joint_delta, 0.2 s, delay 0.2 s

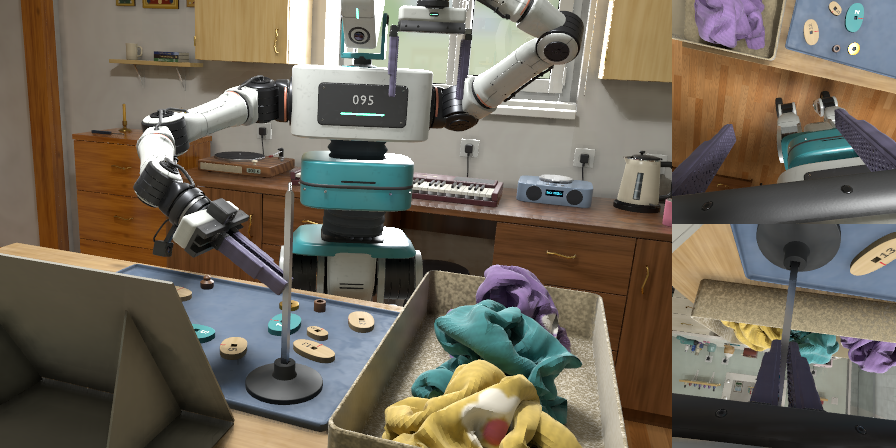R joints 76 37 -82 51 -40 53 -76, 684 -149 176, 34 80 -50, -92 40 0, 9. L joints 125 31 -69 106 -46 115 -89, 281 120 454, 0 0 -100, 0 -100 0, 128. Torso joints 406. Base. Camera 1606 -98 514, -97 3 -25, 2 100 4

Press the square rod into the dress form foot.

R489496505491504500487491 B500500500
